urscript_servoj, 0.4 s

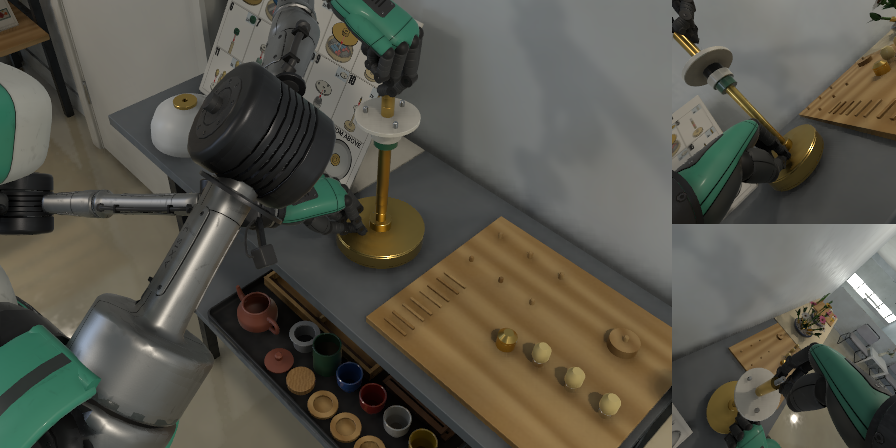R joints 136 1 -121 48 100 -111 109, 604 -115 272, 1 -2 -100, 20 -98 2, 0, tips 16 52 118, 25 55 125, 5 44 119, -10 43 57, -22 42 51. L joints 54 20 -62 105 2 -55 50, 567 -94 22, 46 -24 -85, -76 39 -52, 0, tips 10 -55 119, 17 -60 128, 6 -45 70, -10 -42 61, -21 -40 56. Torso joints 200. Base. Camera -13 -540 770, 55 45 -71, 64 -77 1
servoj([2.3772, 0.0131, -2.1112, 0.8375, 1.7389, -1.9323, 1.9045]) # right
rq_move(255) # right
set_thumb([0.016, 0.052, 0.118]) # right
set_index([0.025, 0.055, 0.125]) # right
set_middle([0.005, 0.044, 0.119]) # right
set_ring([-0.010, 0.043, 0.057]) # right
set_little([-0.022, 0.042, 0.051]) # right
servoj([0.9507, 0.3485, -1.0847, 1.8342, 0.0356, -0.9675, 0.8707]) # left
rq_move(255) # left
set_thumb([0.010, -0.055, 0.119]) # left
set_index([0.017, -0.060, 0.128]) # left
set_middle([0.006, -0.045, 0.070]) # left
set_ring([-0.010, -0.042, 0.061]) # left
set_little([-0.021, -0.040, 0.056]) # left
set_torso([0.200])
set_base([0.000, 0.000, 0.0000])

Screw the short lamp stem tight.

servoj([2.4482, 0.2026, -2.0469, 1.1473, 1.6577, -1.7010, 1.6560]) # right
rq_move(187) # right
set_thumb([0.014, 0.023, 0.124]) # right
set_index([0.024, 0.065, 0.126]) # right
set_middle([0.006, 0.062, 0.125]) # right
set_ring([-0.010, 0.040, 0.065]) # right
set_little([-0.022, 0.040, 0.056]) # right
servoj([0.9445, 0.3417, -1.0998, 1.8025, 0.0515, -0.9668, 0.8655]) # left
rq_move(254) # left
set_thumb([0.016, -0.048, 0.122]) # left
set_index([0.019, -0.043, 0.123]) # left
set_middle([0.007, -0.044, 0.069]) # left
set_ring([-0.010, -0.041, 0.061]) # left
set_torso([0.199])
set_base([0.000, 0.000, 0.0002])
